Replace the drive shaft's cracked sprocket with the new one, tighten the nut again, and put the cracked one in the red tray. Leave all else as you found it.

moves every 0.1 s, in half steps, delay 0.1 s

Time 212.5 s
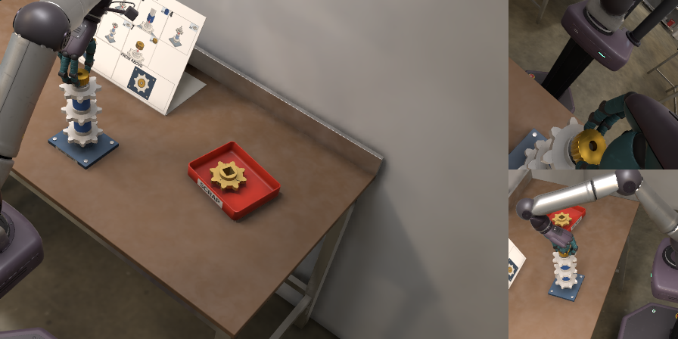C547 R435771564500600500450500413035t515522624i525571625m506573625r490541557l478541552e431697507

R501498496500576500500
R500498497500582500500
R500498497502582501500t504533489r500502499
R500498497502582501500
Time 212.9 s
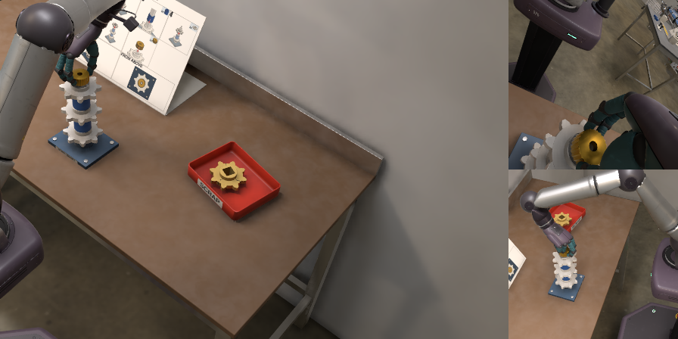C547 R435771564501600499419500442035t514522624i525571625m506572625r490542556l478542551e433694502

R501498496502582501500
R501498496500582500500e487466455
R501498496500582500500
R501496496500582500500
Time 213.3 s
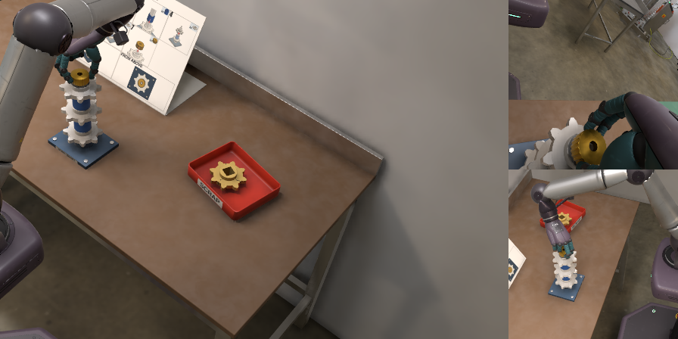C547 R435771564500600499401500485035t514522624i525571625m506572625r490543556l478542551e432688494

R502496497502582501500
R502496497503582500500
R502496497501582498500
R502496497501582498500t506533489i497483495
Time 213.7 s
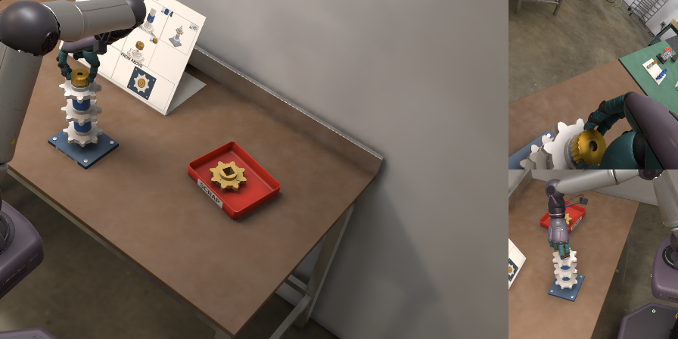C547 R434771564500600499407500537035t514522624i525571625m506573625r490543556l478542551e427682485

R502496497501582498500
R502496497501580498500
R502498497501580498500
R502498497503582500500
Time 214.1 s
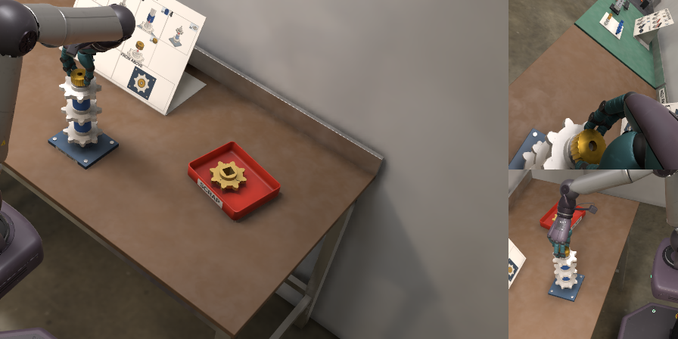C547 R434771564500600499434500575035t516522624i524571625m506572625r490543556l478542551e420677477

R502498497501582498500
R502498497500582500500
R501498498500580500500
R501498498501580498500
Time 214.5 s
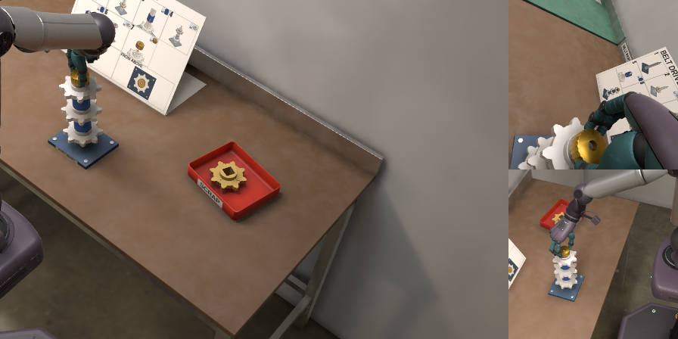C547 R434771564499600499470501596035t517522624i524572625m506572625r490543556l478542551e413674470

R502498497501578498500t502533489i497482495
R502498497501576498500
R502498497500572500500
R501498498500568500500
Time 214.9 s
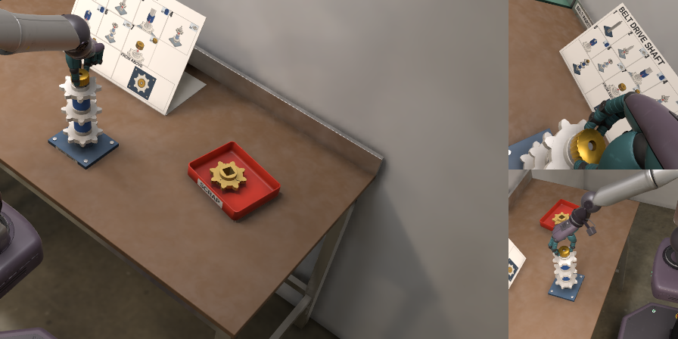C547 R435771564500600499515501599035t517522624i524572625m506572625r490543556l478542551e406673466

R500498497500566500500t501533489m500484495
R500498497501568498500
R501498496501570498500e454504518
R502498497501576498500
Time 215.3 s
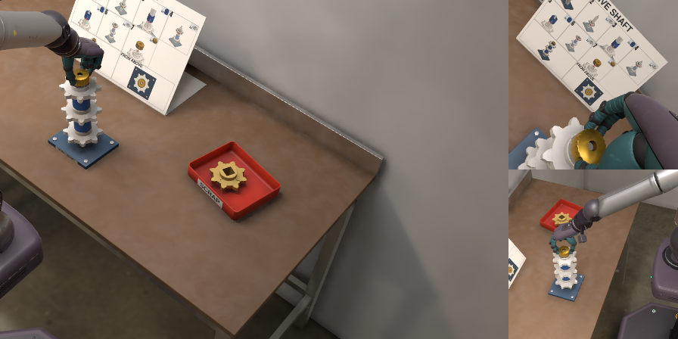C547 R434771564499600500551501586035t516522624i524572625m506572625r490543556l478542551e400673467

R502496497501580498500
R504498495501582498500
R504498495500584500500
R504498495500584500500t501533489
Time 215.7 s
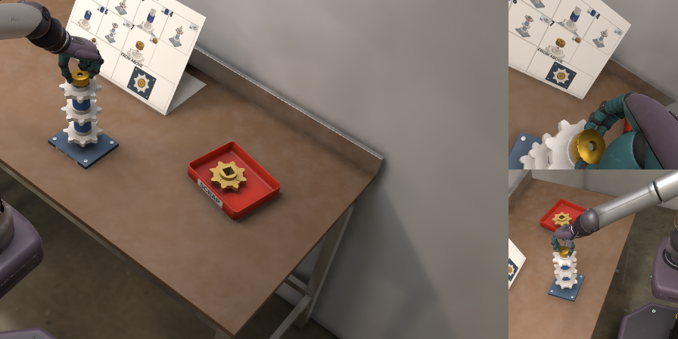C547 R435771564500600500583500556035t516522624i524572625m506572625r490543556l478542551e392675473

R504498495500582500500
R504498495500582500500
R502498494500582500500
R502498494500584500500
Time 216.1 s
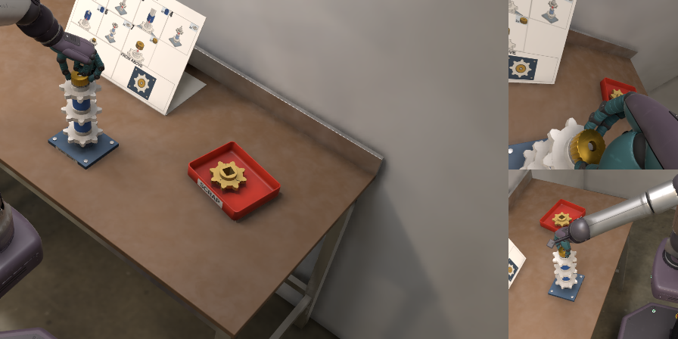C547 R435771564500600501599500512035t516521624i524571625m506572625r490543556l478542551e385680483

R502498494499584502500
R502498494499582502500
R502498494499582502500
R502498494499582502500
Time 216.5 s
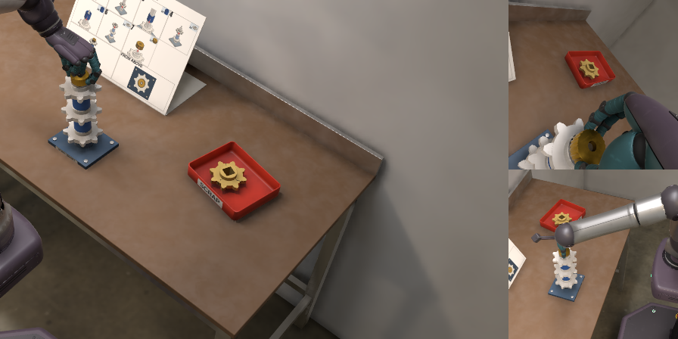C547 R435771564500600501594500465035t516521624i524571625m506572625r490543556l478542551e380687495

R501500496499582502500
R501498496499582502500
R501498496499582502500
R501498496500582503500
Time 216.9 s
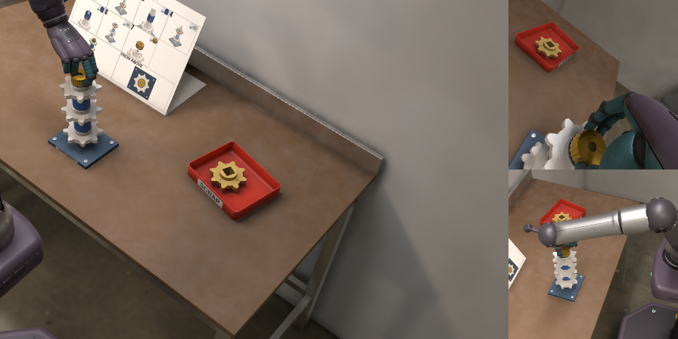C547 R435771564501600500568500426035t515521624i524571625m506572625r490543556l478542551e380695506

R501498496500582503500
R502498494500582503500
R501498496500572503500
R501498496500546503500
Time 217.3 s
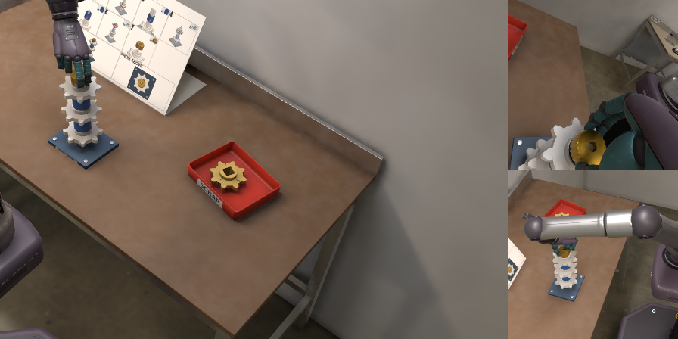C547 R435771564501600500527500404035t515521624i524571625m506572625r490543556l478542551e385701514

hold
hold
R501498496500502503500
hold
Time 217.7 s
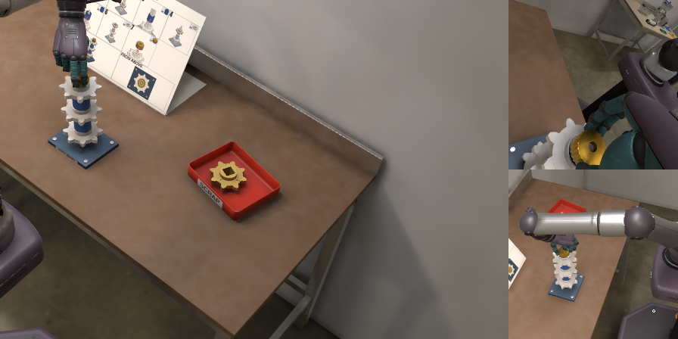C547 R435771564501600500513500401035t514521624i524570625m506572625r490543556l478542551e386702516

Rt502528492i498487497m500487496
Rt500511498i499495499m500495499
Rt500499500i500501500m500501500
Rt500497500i500503500m500503500
Rt500496500i500505500m500505500
Rt500491500i500512500m500511500r500499502l500499501
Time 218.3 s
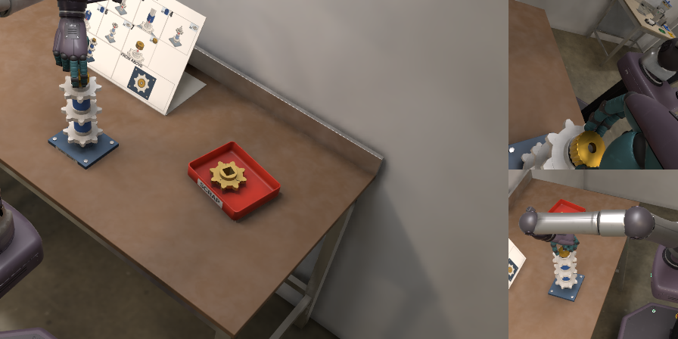C547 R435771564500600500512500401044t514516625i524575625m506576626r490543556l478542551e386702516

Rt501492500i500508500m500507500r500498506l501498505
Rt501496500r500498504l500498504
R501500498500496500500t501501500r500499507l501499506
R500498497500466500500r500499505
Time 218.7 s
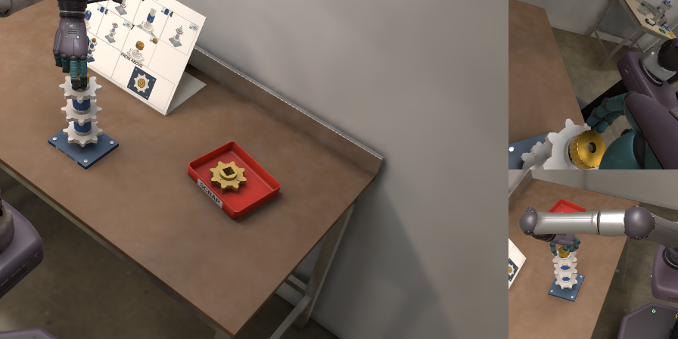C547 R435771564500600500514500401056t515511625i524581625m506582626r490541563l478539556e387702516

R500498497500430500500r500499505l501500504
R498498496500402500500r500500502l500500502
R498498496500390500500r500500501
R500498497500386500500
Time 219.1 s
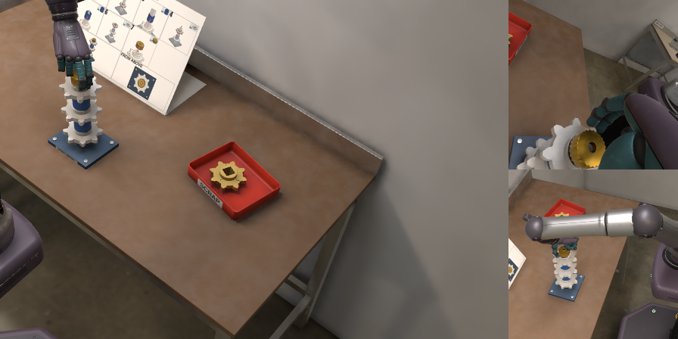C547 R435771564500600500562500422055t515512625i524581625m506582626r490540566l478539559e381696508

R500498497501384498500
R500498497501382498500
R498500496501382498500
R500498497500382500500
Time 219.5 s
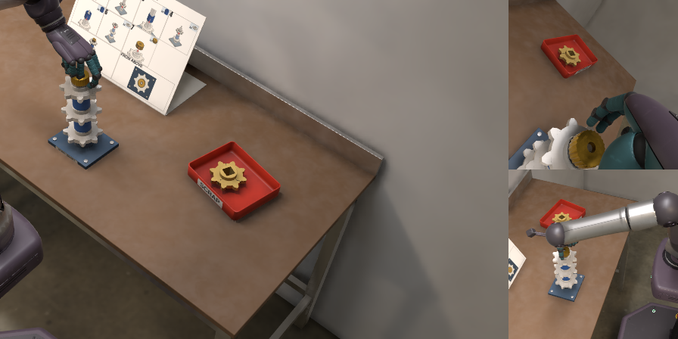C547 R435771564500600500595500469055t515512625i524581625m506582626r490540566l478539559e381685493

R500498497500384500500
R500498497500384500500
R500498497503384500500
R500498497503386500500
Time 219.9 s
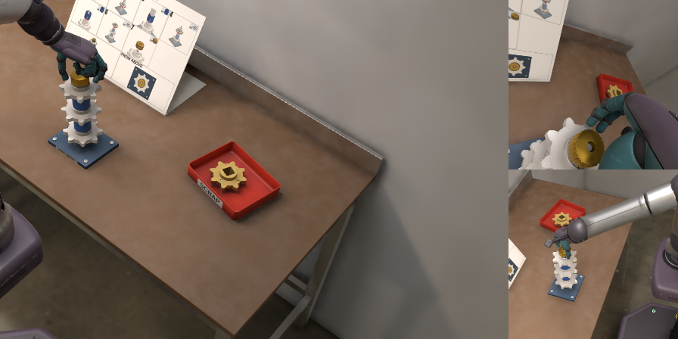C547 R435771564499600499594501534055t515512625i524581625m506582626r490540566l478539559e389677477

R500498497503390500500
R500498497503400500500
R501496496503414500500
R502496497503426500500
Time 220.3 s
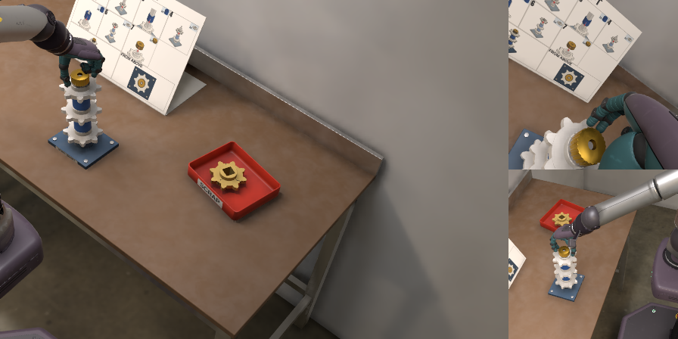C547 R435771564500600499554501584055t515512625i524581625m506582626r490540566l478539559e399673468

R502496497503432500500
R504496498503434500500
R504498498503436500500
R502498497502436501500
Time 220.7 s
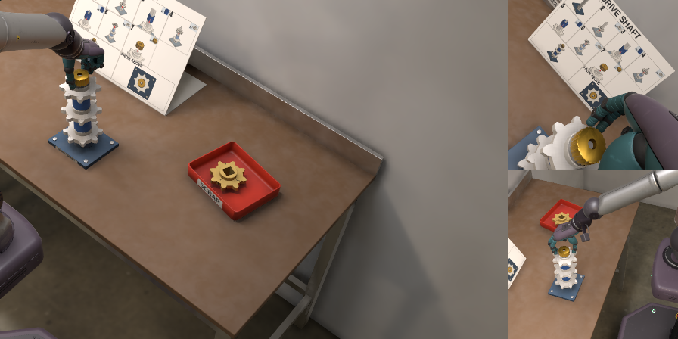C547 R435771564500600499524501597055t515512625i524581625m506582626r490540566l478539559e405673466

R501498498502428501500
R500496500502416501500
R500496500502404501500
R500494500502394501500
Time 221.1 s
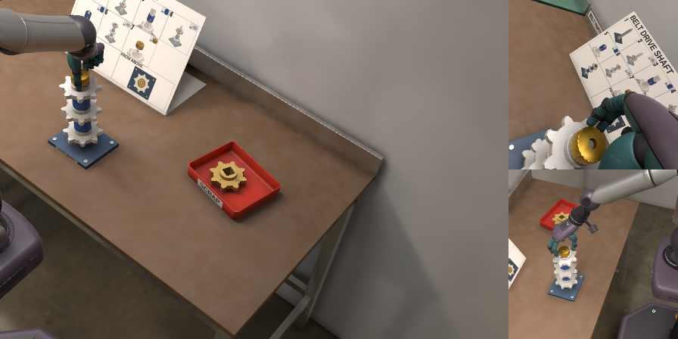C547 R435771564500600499480501598055t515512625i524581625m506582626r490540566l478539559e412674469

R501496498502388501500
R502498497502384501500e561530569
R502498497502384501500
R501500496500384503500
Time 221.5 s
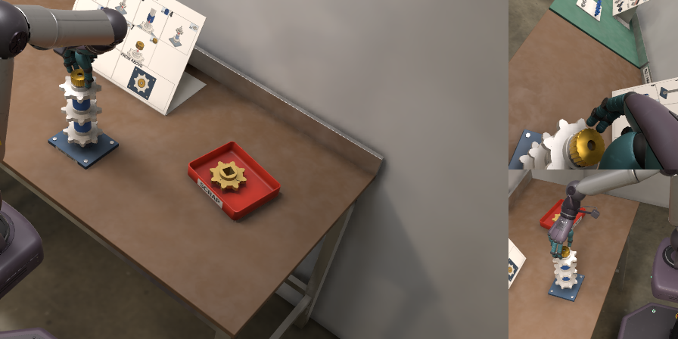C547 R435771564501600500425500566055t515512625i524581625m506582626r490540566l478539559e422678479

R498500496499384502500
R501502496499384502500
R502502497498384499500
R502500497498384499500
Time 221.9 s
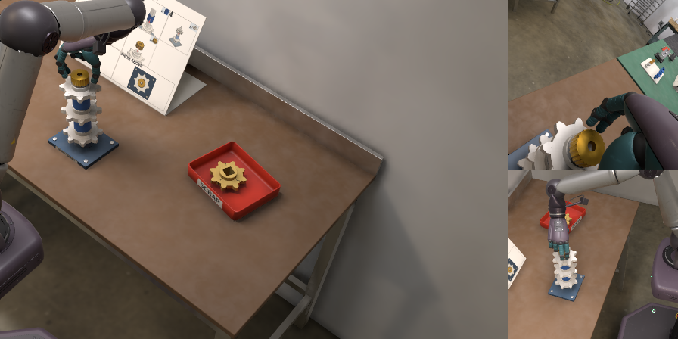C547 R435771564500600501400500505055t515512625i524581625m506582626r490540566l478539559e431686491

R502500497498384499500
R501500496498384499500
R501500496498384499500e492544564
R500498497498384499500
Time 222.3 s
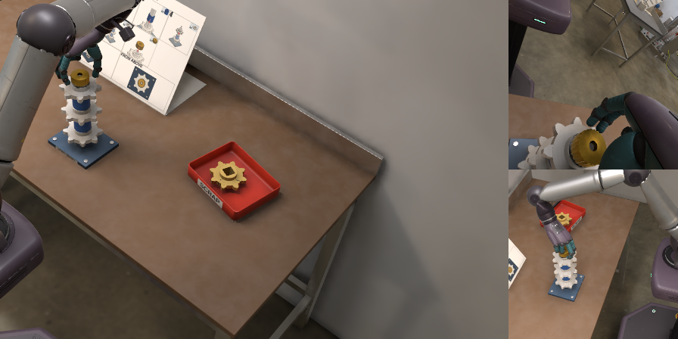C547 R435771564500600501419500442055t515512625i524581625m506582626r490540566l478539559e434694502

R500498497498398499500
R500498497498432499500
hold
hold
